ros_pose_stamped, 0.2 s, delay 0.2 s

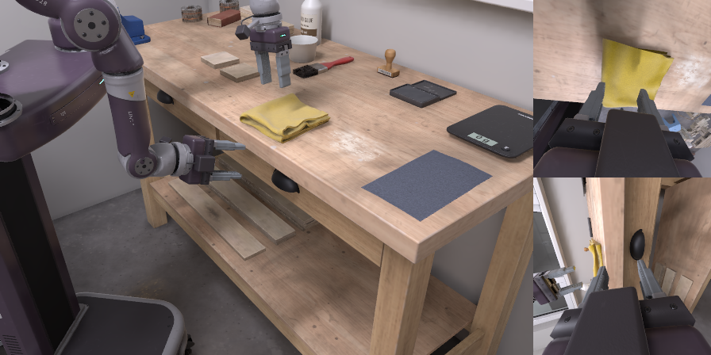R 433 56 144, 72 61 -33, -11 -38 -92, 54. L 492 261 253, 13 -10 -99, 74 -65 17, 59. Camera 655 -856 703, -14 83 -54, 99 15 -2
right_pose: {position: {x: 0.4329, y: 0.0560, z: 0.1439}, orientation: {x: -0.774, y: 0.259, z: -0.299, w: 0.494}}
right_gripper: {position: 0.0537}
left_pose: {position: {x: 0.4925, y: 0.2605, z: 0.2528}, orientation: {x: 0.907, y: 0.414, z: 0.039, w: 0.075}}
left_gripper: {position: 0.0594}

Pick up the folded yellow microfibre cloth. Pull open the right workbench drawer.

right_pose: {position: {x: 0.4386, y: 0.0522, z: 0.0869}, orientation: {x: -0.749, y: 0.238, z: -0.200, w: 0.585}}
left_pose: {position: {x: 0.4723, y: 0.2629, z: 0.2517}, orientation: {x: 0.906, y: 0.414, z: 0.040, w: 0.079}}
left_gripper: {position: 0.0624}
